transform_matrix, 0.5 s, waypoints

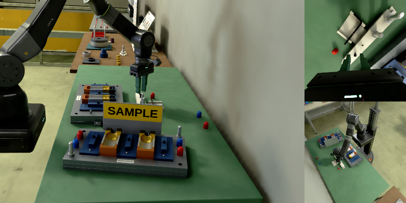R 567 212 919, 0 0 -100, -71 -71 0, 28. Base. Camera 423 -1146 1412, 13 92 -37, 99 -12 6
matrix: 0.708 -0.706 -0.001 0.567 -0.706 -0.708 -0.001 0.212 0.000 0.001 -1.000 0.919; gripper: 0.028
base: 0.000 0.000 0.000

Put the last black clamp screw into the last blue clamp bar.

matrix: 0.707 -0.707 0.002 0.566 -0.707 -0.707 0.005 0.213 -0.002 -0.005 -1.000 0.905
